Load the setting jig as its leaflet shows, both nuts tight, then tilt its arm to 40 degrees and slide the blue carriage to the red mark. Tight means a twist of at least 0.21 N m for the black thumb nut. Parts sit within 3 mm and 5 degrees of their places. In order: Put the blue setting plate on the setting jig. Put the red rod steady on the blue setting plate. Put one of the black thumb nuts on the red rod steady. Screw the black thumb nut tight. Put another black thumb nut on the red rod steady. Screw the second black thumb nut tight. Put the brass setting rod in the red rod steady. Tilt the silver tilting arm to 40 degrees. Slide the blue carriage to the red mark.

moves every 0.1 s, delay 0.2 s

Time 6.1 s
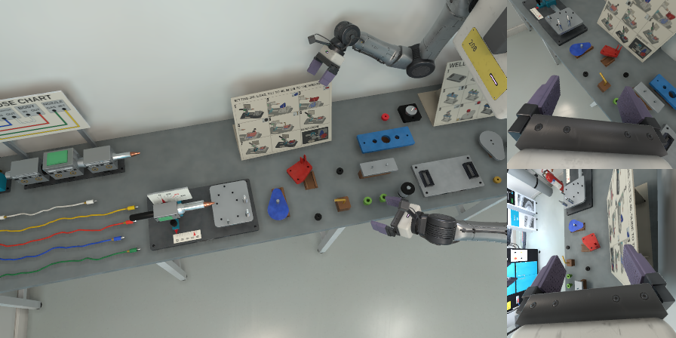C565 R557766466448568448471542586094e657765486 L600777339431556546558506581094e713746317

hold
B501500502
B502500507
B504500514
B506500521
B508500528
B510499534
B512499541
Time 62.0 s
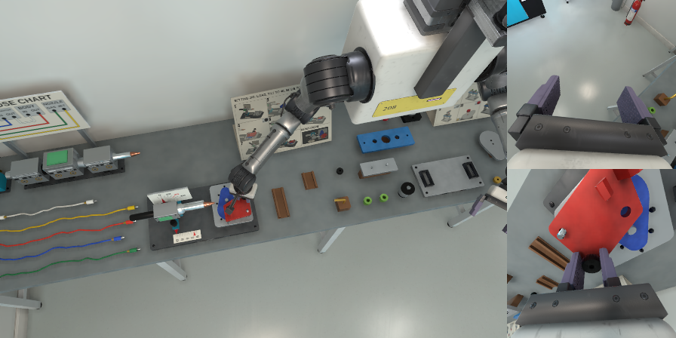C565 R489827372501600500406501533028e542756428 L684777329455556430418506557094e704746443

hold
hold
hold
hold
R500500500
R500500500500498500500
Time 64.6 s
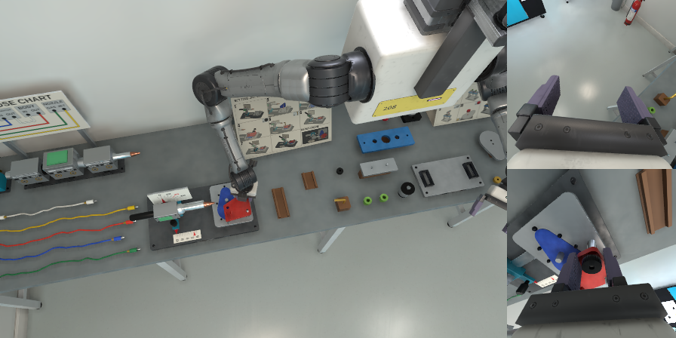C565 R489827372499600500600501505038e464715414 L684777329455556430418506557094e704746443

R500500499501440500500
R500500499501440500500
R499500499500441500500
R499500500500441500500
R500500500501440500500
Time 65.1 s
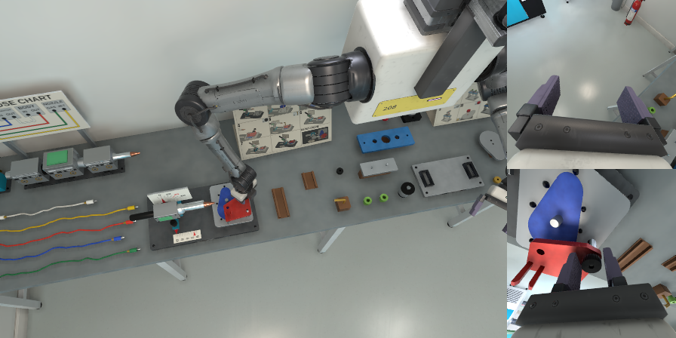C565 R488827372500600499542501591038e457708393 L684777329455556430418506557094e704746443

R501499499501440500500
R501499499500440500500
R500500499500440499500
R500500499500440500500
R500500499500442500500
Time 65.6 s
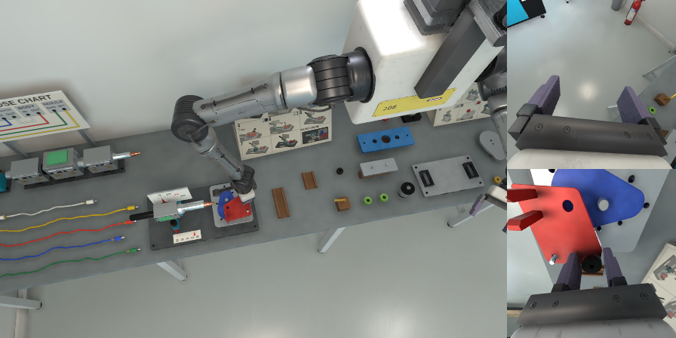C565 R488827372500600500449500586038e456706383 L684777329455556430418506557094e704746443

R501500501501450500500
R501500500501460500500
R501500499500477500500
R500500500
R500500501500499500500
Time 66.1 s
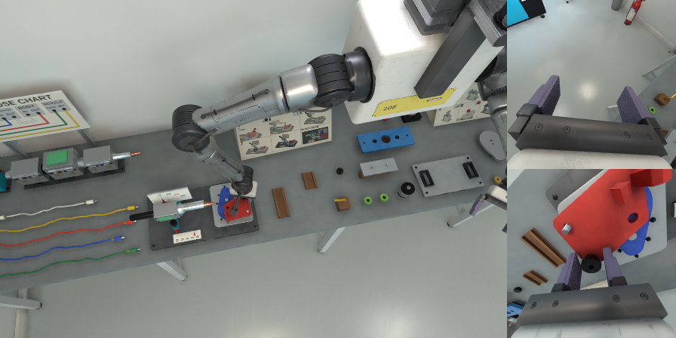C565 R489827372500600501400500504038e457706374 L684777329455556430418506557094e704746443

hold
R500500500500500500462
hold
hold
hold
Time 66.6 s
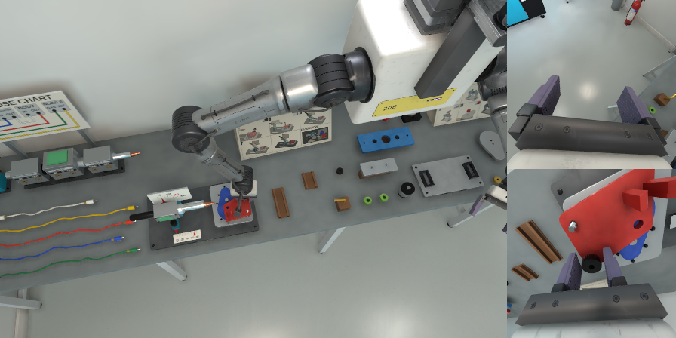C565 R489827372500600501400500501033e457706374 L684777329455556430418506557094e704746443

hold
hold
R500500500500503500500
R500500500500514500500
R500500500500529500500
R499500500500544500500
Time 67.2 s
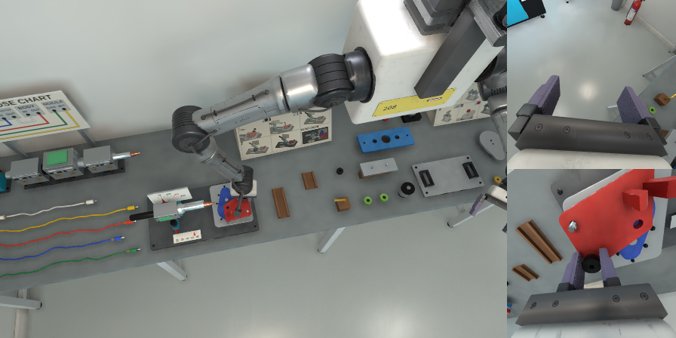C565 R489827372501600501400501502027e457706375 L684777329455556430418506557094e704746443

R499500500500553500500
R499500500500558500500e499502518
R499500500500559500500
R500500500500559500500
R500500500500558500500
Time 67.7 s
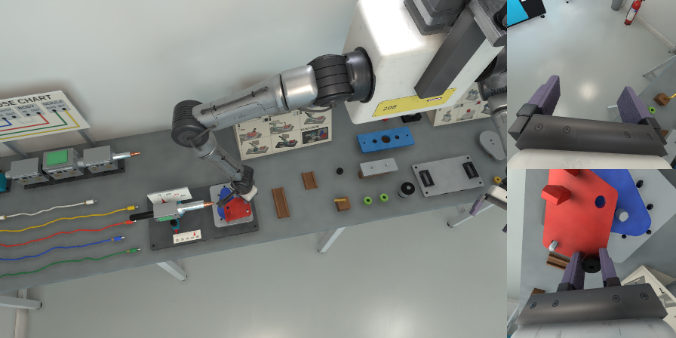C565 R488827372501600500439500579027e456706382 L684777329455556430418506557094e705746443

R500500500500558500500
R500500500500559500500
R500500500500559500500e505507532
R500500500500559500500
R500500500500559500500
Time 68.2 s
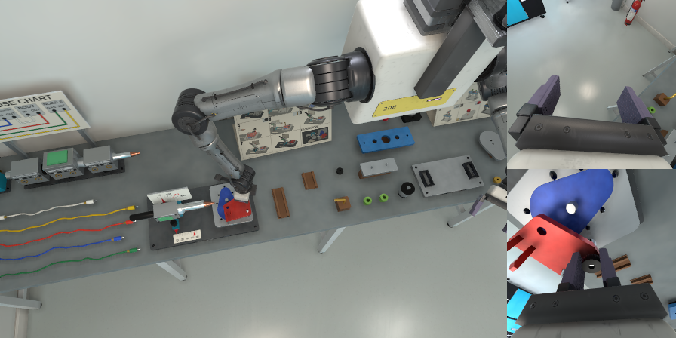C565 R488827372500600499539500592027e457709395 L684777329455556430418506557094e705747443

R500500500500558500500
R500500500500559500500
R500500500500558500500
R500500500500558500500
R500500499500559500500
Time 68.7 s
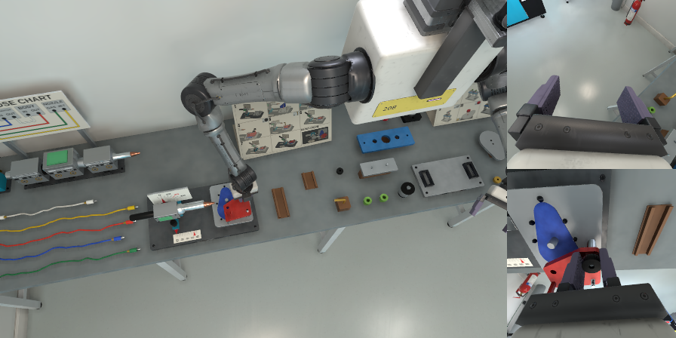C565 R489827372500600500599500511027e465715415 L684777329455556430418506557094e705747443

R500500499500558500500
R500500499500558501500
R500500499500558501500
R500500499500559501500
R500500499500558501500
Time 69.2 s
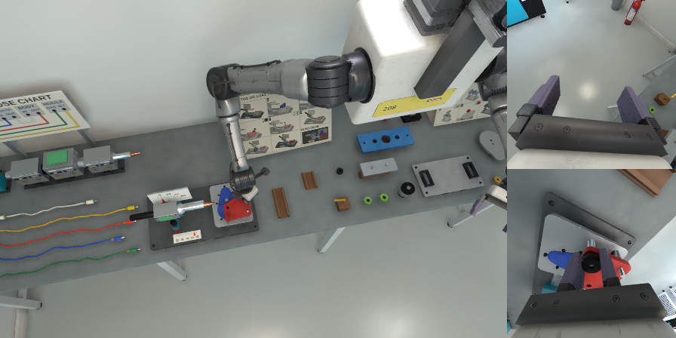C565 R489827372500600501567501426027e480725431 L684777329455556430418506557094e705747443

R500500499500558500500e549526512
R500500499499558500500
R499500499500558501500
R499500499500555501500e546523497
R499500499500551500500
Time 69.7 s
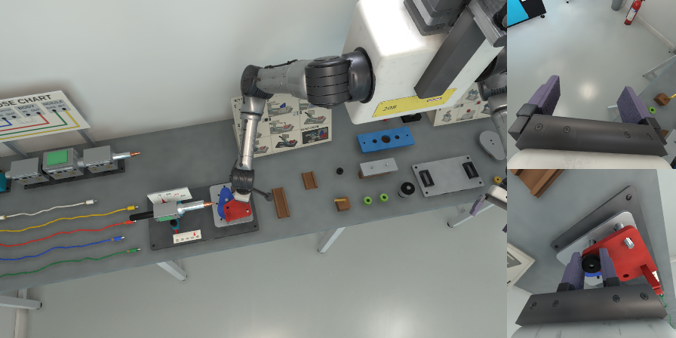C565 R489827372500600501468501405027e506739440 L684777329455556430418506557094e704746443

R500500500500542500500
R500500500500534500500
R500500500500529500500
R500500500500527500500e519509492
R500500500500522500500
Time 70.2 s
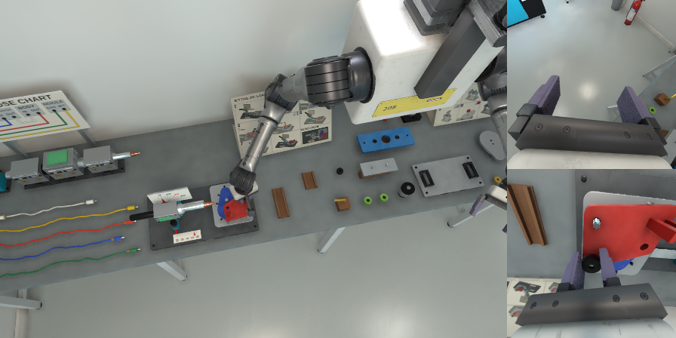C565 R489827372500600501407501464027e528750436 L684777329455556430418506557094e704746443

R500501499500516500500
R500501499500510500500
R500500499500505500500
R500500500500502500500
hold
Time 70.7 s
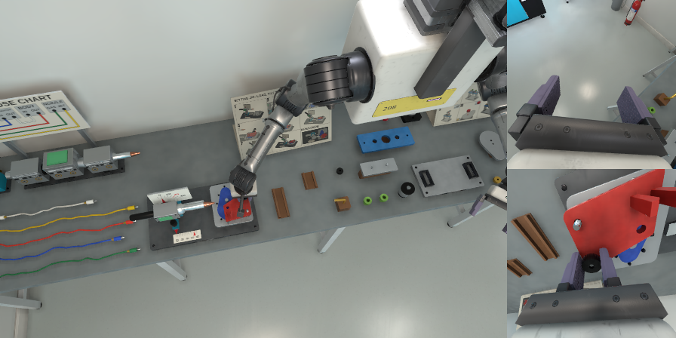C565 R489827372500600501400500492028e533752434 L684777329455556430418506557094e704746443

hold
R500500500500507500500
R500500500500515500500
R500500499500521500500
R500500499500522500500
R500500500500519500500e511505492
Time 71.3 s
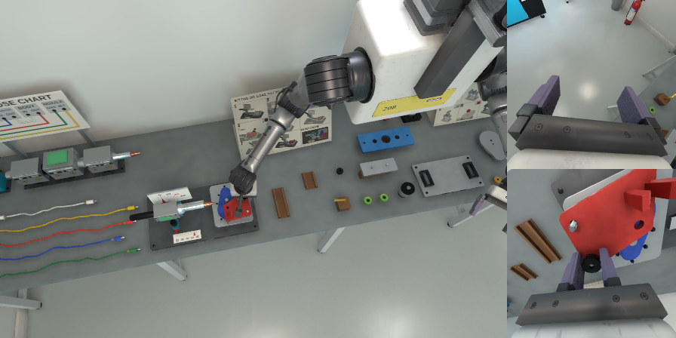C565 R489827372500600500400500507028e537754431 L684777329455556430418506557094e704746443

R500501500500515500500
R500501501500510500500
R500501500500506500500
hold
hold
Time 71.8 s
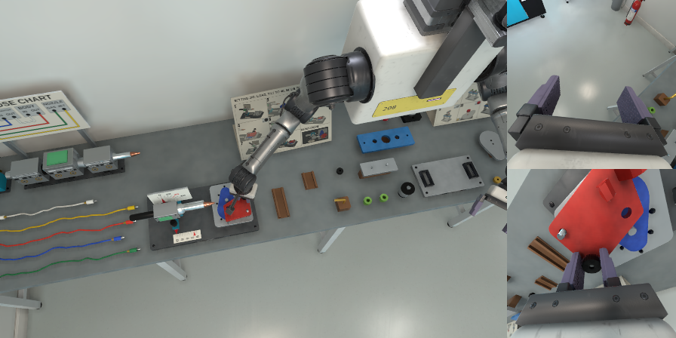C565 R488827372500600500405500531028e541756429 L684777329455556430418506557094e705747443

R500500500500501500518
hold
hold
hold
hold
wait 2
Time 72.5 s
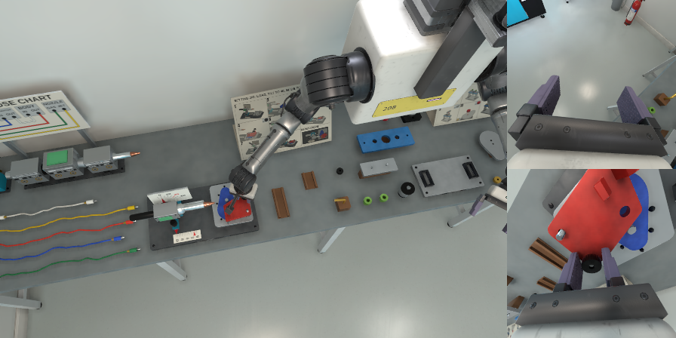C565 R488827372500600500405500532043e541756429 L684777329455556430418506557094e705747443

R500497500
R501493500
R505485502
R512479505500496500500
R528481511500485500500e509484526
